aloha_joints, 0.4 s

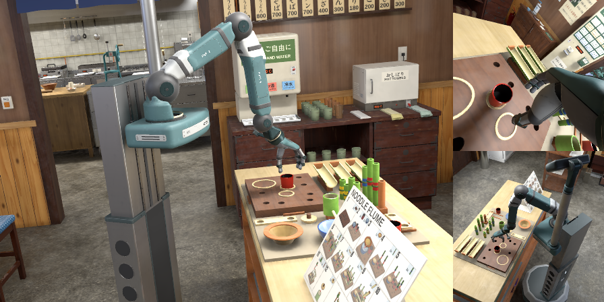R joints -45 53 121 -31 1, 386 351 141, -1 1 -100, 72 70 0, 67, tips 15 6 124, 24 87 125, 6 88 125. Torso joints 861. Base. Camera 880 -1406 736, -38 88 -27, 92 37 -8
[-0.789, 0.927, 2.118, -0.548, 0.023, 0.70, 0.015, 0.006, 0.124, 0.024, 0.087, 0.125, 0.006, 0.088, 0.125, 0.861, 0.000, 0.000, 0.000]

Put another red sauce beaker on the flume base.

[-0.577, 0.932, 2.131, -0.569, 0.021, 0.66, 0.015, 0.007, 0.124, 0.024, 0.086, 0.125, 0.006, 0.086, 0.125, 0.861, 0.000, 0.000, 0.000]
